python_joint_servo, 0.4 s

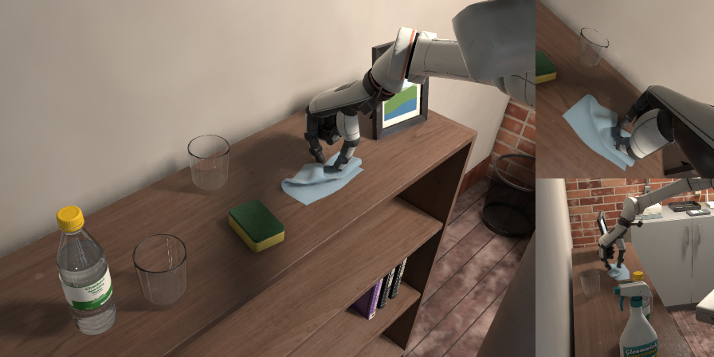R joints -17 7 105 16 50 -67, 571 251 973, -3 -4 -100, 59 80 -5, 10, tips 21 44 177, 22 89 178, 9 62 106, -14 57 94, -30 55 85. Torso joints 423. Camera -340 378 1631, 79 0 -62, 3 -100 3
arm.servo_j([-0.298, 0.125, 1.835, 0.287, 0.873, -1.169])
arm.gripper.move(0.010)
arm.move_thumb(0.021, 0.044, 0.177)
arm.move_index(0.022, 0.089, 0.178)
arm.move_middle(0.009, 0.062, 0.106)
arm.move_ring(-0.014, 0.057, 0.094)
arm.move_little(-0.030, 0.055, 0.085)
torso.move(0.423)

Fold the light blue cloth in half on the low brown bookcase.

arm.servo_j([-0.301, 0.111, 1.796, 0.239, 0.928, -1.140])
arm.gripper.move(0.013)
arm.move_thumb(0.022, 0.044, 0.177)
arm.move_index(0.021, 0.091, 0.179)
arm.move_middle(0.008, 0.062, 0.106)
